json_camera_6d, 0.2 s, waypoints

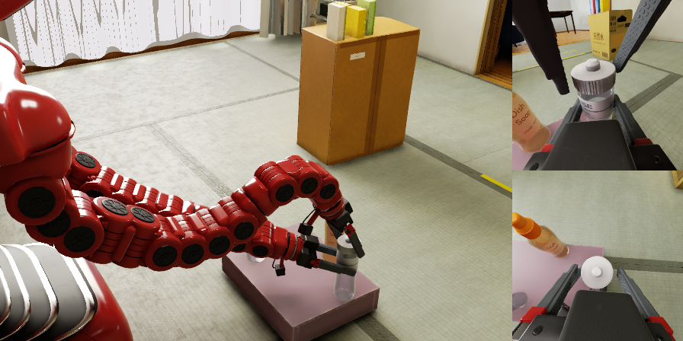R 226 178 1419, 39 65 65, 52 43 -74, 75. L 231 233 1452, 94 29 19, 3 49 -87, 53. Camera 1100, 1 -87 -49
{"right": {"position": [0.226, 0.178, 1.419], "rotation": [0.764, -0.623, 0.169, 0.515, 0.430, -0.741], "gripper": 0.075}, "left": {"position": [0.231, 0.233, 1.452], "rotation": [0.349, -0.820, -0.453, 0.027, 0.492, -0.870], "gripper": 0.053}}

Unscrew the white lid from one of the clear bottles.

{"right": {"position": [0.226, 0.177, 1.420], "rotation": [0.881, -0.455, -0.132, 0.122, 0.488, -0.864], "gripper": 0.075}, "left": {"position": [0.231, 0.232, 1.451], "rotation": [0.348, -0.820, -0.454, 0.026, 0.492, -0.870], "gripper": 0.044}}
